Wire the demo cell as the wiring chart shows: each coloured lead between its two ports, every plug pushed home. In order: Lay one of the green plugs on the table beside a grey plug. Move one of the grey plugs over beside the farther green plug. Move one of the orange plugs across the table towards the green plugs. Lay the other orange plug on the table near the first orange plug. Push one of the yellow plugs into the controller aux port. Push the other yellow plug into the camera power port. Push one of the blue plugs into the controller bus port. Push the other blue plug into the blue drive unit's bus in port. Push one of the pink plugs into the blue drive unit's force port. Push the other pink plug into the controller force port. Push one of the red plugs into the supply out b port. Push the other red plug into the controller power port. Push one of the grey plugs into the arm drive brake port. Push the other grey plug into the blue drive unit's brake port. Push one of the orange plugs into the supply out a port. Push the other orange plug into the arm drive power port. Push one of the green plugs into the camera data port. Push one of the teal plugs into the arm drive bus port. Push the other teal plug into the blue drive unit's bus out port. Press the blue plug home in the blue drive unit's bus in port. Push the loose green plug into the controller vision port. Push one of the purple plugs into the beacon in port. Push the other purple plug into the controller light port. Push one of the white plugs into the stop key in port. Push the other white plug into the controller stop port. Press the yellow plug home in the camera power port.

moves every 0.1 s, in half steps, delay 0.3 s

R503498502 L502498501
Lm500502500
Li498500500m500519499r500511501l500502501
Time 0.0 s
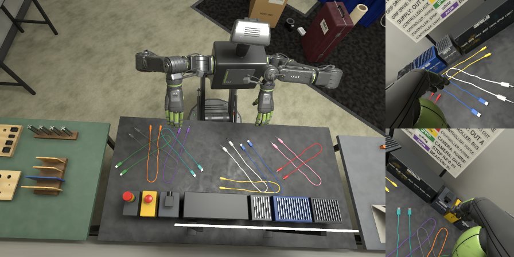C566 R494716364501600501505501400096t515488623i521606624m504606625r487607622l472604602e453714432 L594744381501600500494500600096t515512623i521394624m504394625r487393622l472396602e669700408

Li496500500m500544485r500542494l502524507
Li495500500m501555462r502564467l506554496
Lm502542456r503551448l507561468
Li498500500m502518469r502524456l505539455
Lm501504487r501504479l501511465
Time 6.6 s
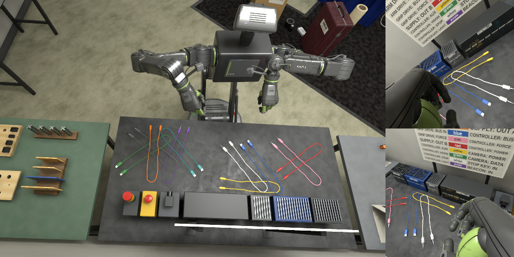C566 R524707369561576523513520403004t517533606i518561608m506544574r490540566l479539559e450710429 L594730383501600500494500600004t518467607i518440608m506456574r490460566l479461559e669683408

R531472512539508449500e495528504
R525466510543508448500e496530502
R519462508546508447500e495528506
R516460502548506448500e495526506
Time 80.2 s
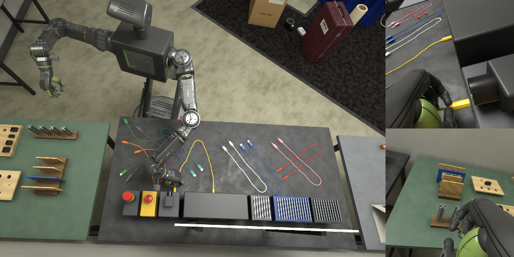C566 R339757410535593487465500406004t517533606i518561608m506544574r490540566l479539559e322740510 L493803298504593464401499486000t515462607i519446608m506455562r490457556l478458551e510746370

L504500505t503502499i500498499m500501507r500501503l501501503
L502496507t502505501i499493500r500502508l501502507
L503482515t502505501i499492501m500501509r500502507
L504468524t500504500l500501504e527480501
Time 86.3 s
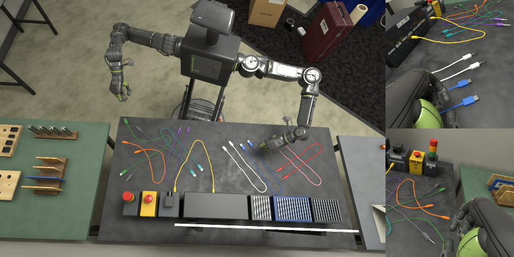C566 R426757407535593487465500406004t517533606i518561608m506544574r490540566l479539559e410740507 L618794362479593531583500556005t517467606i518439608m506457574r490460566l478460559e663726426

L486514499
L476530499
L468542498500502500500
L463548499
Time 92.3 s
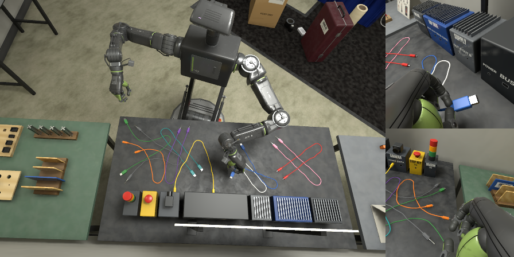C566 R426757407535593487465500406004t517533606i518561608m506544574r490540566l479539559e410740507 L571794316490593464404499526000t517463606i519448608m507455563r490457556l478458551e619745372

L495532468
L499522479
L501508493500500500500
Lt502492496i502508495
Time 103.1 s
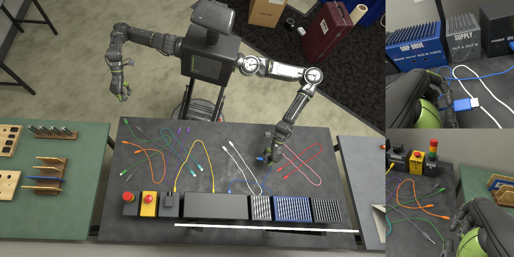C566 R426757407535593487465500406004t517533606i518561608m506544574r490540566l479539559e410740507 L615792333464593489469499595000t517463606i523449608m506455563r490457556l478458551e663723424

L540506452501426498500
L537508453503426500500e467536426
L534512453503426500500e459532422
L531514453501426498500e448530417
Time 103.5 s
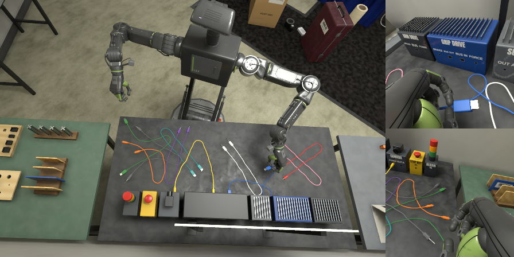C566 R426757407535593487465500406004t517533606i518561608m506544574r490540566l479539559e410740507 L624792322475592471424500566000t517462606i522448608m506455563r490457556l478458551e660728415

L526516460501434498500e447530425
L519516466501448498500
L513522470503464500500t502492496i499507496
L509532466500480500500t502493496
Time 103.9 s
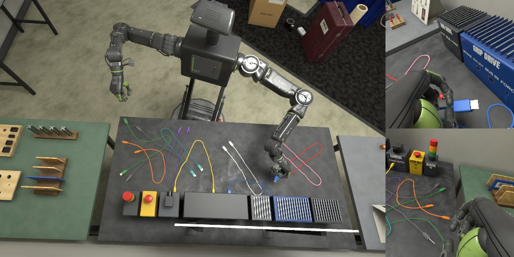C566 R426757407535593487465500406004t517533606i518561608m506544574r490540566l479539559e410740507 L633795312493593463402500518000t517462606i522448608m506455563r490457556l478458551e652735399

L506530472t501496498i497504498
L503516487t502495498
hold
Lt502495498m500500501
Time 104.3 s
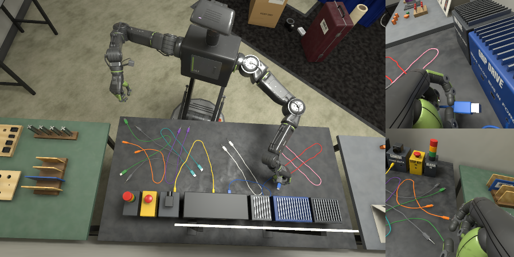C566 R426757407535593487465500406004t517533606i518561608m506544574r490540566l479539559e410740507 L636801304502593463400500494000t517462606i524449608m506455563r490457556l478458551e642740388

hold
hold
L504504488512496507500
L507508475521492512500
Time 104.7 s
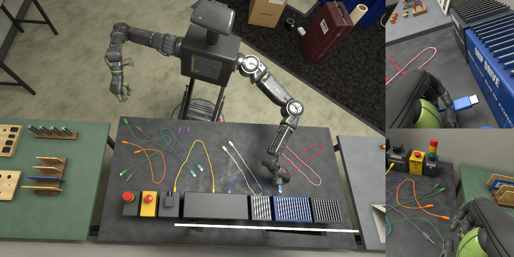C566 R426757407535593487465500406004t517533606i518561608m506544574r490540566l479539559e410740507 L636802303502593462400500495000t516463607i519448608m506455563r490457556l478458551e641742387

L501506476515496509500t502494497i501505497
L499500482
L499498484
L499496484
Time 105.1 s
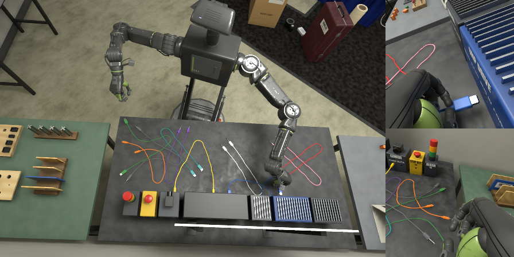C566 R426757407535593487465500406004t517533606i518561608m506544574r490540566l479539559e410740507 L637803301499595470400496491000t516463607i519448608m506455563r490457556l478458551e636742383

L500496490
hold
Lt502493497i501506496
Lt502492496i501507495
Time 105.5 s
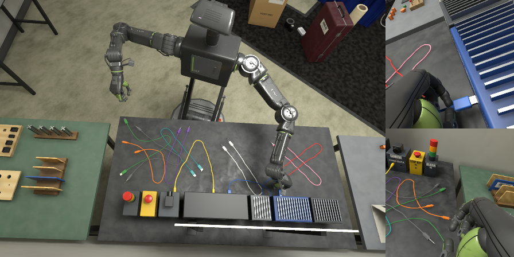C566 R426757407535593487465500406004t517533606i518561608m506544574r490540566l479539559e410740507 L637803296497596473401495491000t516463607i519448608m506455563r490457556l478458551e632743380

L500498497500498500500t502491496i502508495m500500499
L497498490497494500500
L495498484494492501500
L494496482492494501500t502492496
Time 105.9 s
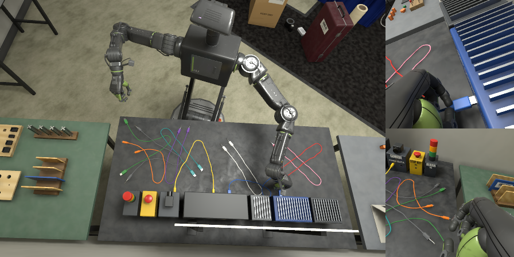C566 R426757407535593487465500406004t517533606i518561608m506544574r490540566l479539559e410740507 L637803296498596472401495491000t516463606i519448608m506455563r490457556l478458551e632743380

L490494480489498501500t502493496
L490494480492500501500
Li498507496
hold
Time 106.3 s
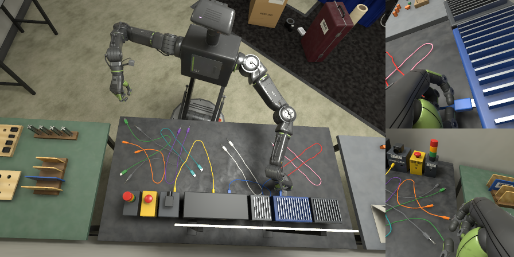C566 R426757407535593487465500406004t517533606i518561608m506544574r490540566l479539559e410740507 L637804295499595469401494485000t517462606i523447608m506455562r490457556l478458551e630744379

hold
L490496490
L490494497
L487494490
L486492479
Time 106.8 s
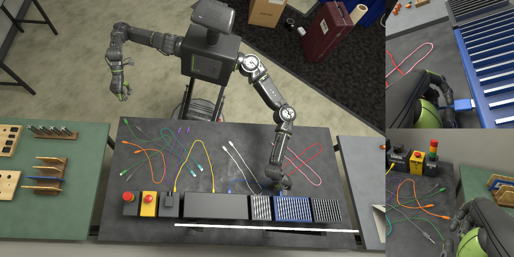C566 R426757408535593487465500406004t517533606i518561608m506544574r490540566l479539559e410740507 L637804295500595468401494485000t516462606i522447608m506455562r490457556l478458551e630744379

L483492476
L484494482
L487498485
L489500484t502494497i498508495
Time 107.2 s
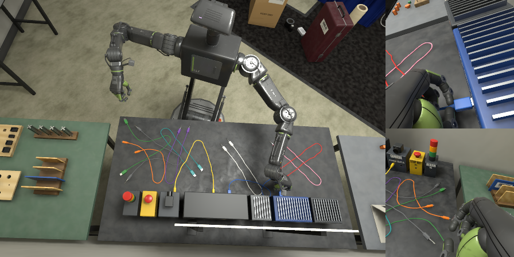C566 R426757407535593487465500406004t517533606i518561608m506544574r490540566l479539559e410740507 L636803295499595468401494485000t517462606i522447609m506455562r490457556l478458551e630744379

L491500485
L495498486
L497496490
L497492490
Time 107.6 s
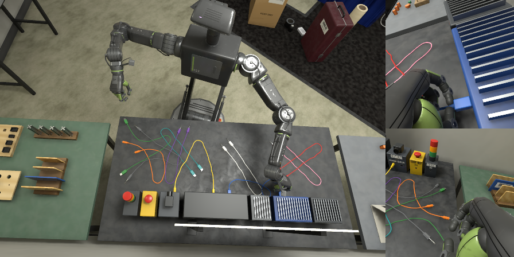C566 R426757407535593487465500406004t517533606i518561608m506544574r490540566l479539559e410740507 L636804294500595467401494485000t517462606i522447609m506455562r490457556l478458551e629744378

L493494489
L490496490
hold
hold
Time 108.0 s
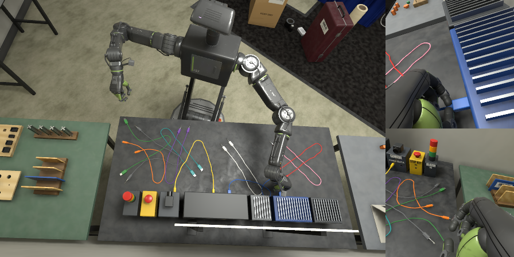C566 R426757407535593487465500406004t517533606i518561608m506544574r490540566l479539559e410740507 L636804294499594467401494486000t515462606i519446608m506455562r490457556l478458551e629744378

L494496498t503495497i501507496m500500501
L496498502t503499499i501501498m500502503r500500503l501502502
L498498503t502504500i499495499m500501507r500502508l501502506
L498494506t502506501i499493500m500500510r500501506l501502507
L497482513i499493500r500501503
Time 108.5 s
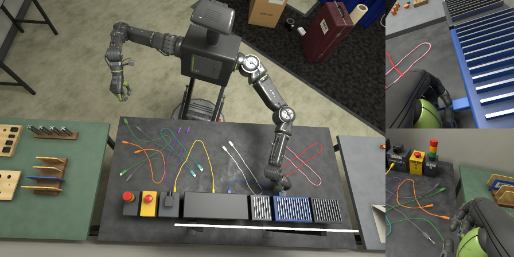C566 R426757407535593487465500406004t517533606i518561608m506544574r490540566l479539559e410740507 L636803294499594467401494486000t515462606i519446608m506455562r490457556l478458551e629744378

L501470521t501504501i500496500r500500502l500501502e525480514
L505464529500508500500t500501500i500499500m500500502r500500502l500500502
L509464535500518500500i500501500r500500502
L514466541498534499500r500500502
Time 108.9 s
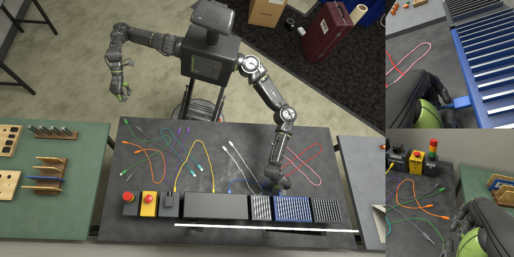C566 R426757407535593487465500407004t517533606i518561608m506544574r490540566l479539559e410740507 L635802295499594467401494486004t517467607i518439608m506457572r490459563l479461558e631743380

L516470548498550499500r500501501
L522474560498564499500r500501501
L527476569497572500500
L531482577497580500500
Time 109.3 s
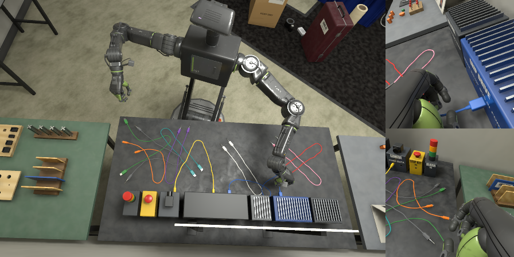C566 R426757407535593487465500406004t517533606i518561608m506544574r490540566l479539559e410740507 L637795302495594466400494500005t518468607i518439608m506457574r490459565l479461560e642738388

L531488580497582500500
L529494573497574500500
L526496561497566500500
L524498551497560500500
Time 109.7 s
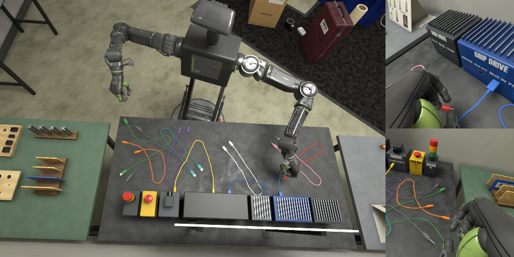C566 R426757407535593487465500406004t517533606i518561608m506544574r490540566l479539559e410740507 L641791314481594471410495543005t518468607i518439608m506457574r490460566l479461560e659729411

L523500546497552500500
L522500540497544500500
L522500537498542499500e504506534
L522500540498544499500e506530538
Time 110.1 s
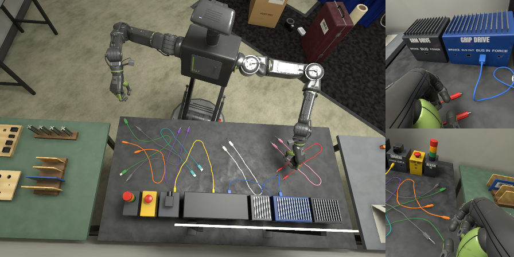C566 R426757407535593487465500406004t517533606i518561608m506544574r490540566l479539559e410740507 L646790331468594486450496586005t518468607i518439608m506457574r490460566l479461560e664720430

L520502546497550500500e506542535
L519504550499556502500e504538521
L521508554500562500500e503532510
Re500500500 L525514562497572500500e501532496
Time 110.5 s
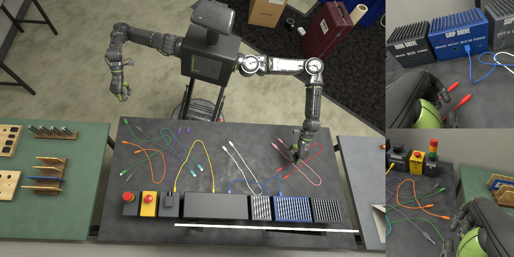C566 R426757407535593487465500406004t517533606i518561608m506544574r490540566l479539559e410740507 L651791341465594496480497598005t518468607i518439608m506457574r490460566l479461560e665720437

L527520566497578500500e499528479
L523524558499574502500
L518530549500564500500
L511530534500550500500
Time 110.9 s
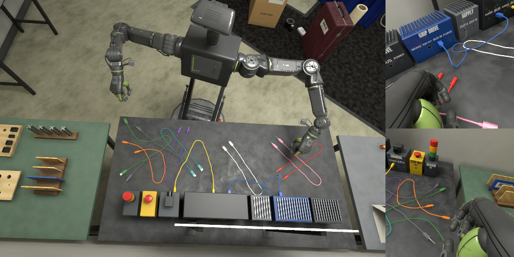C566 R426757407535593487465500406004t517533606i518561608m506544574r490540566l479539559e410741507 L656793354465593511526498597005t518468607i518439608m506457574r490460566l479461560e665728440

L508534522501536498500
L503546512501520498500
L502546507501508498500
L502526504
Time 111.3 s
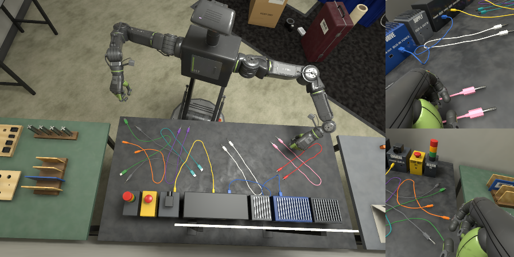C566 R426757407535593487465500406004t517533606i518561608m506544574r490540566l479539559e410741507 L660799365472593525567500574005t518468607i518439608m506457574r490460566l479461560e664730432

hold
hold
hold
hold
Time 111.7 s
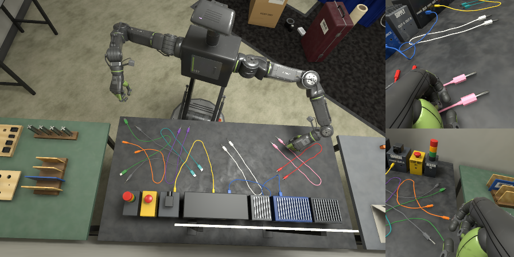C566 R426757407535593487465500406004t517533606i518561608m506544574r490540566l479539559e410741507 L661807367475593528574500568005t518468607i518439608m506457574r490460566l479461560e663730426

hold
L497498498
hold
hold
L497500500
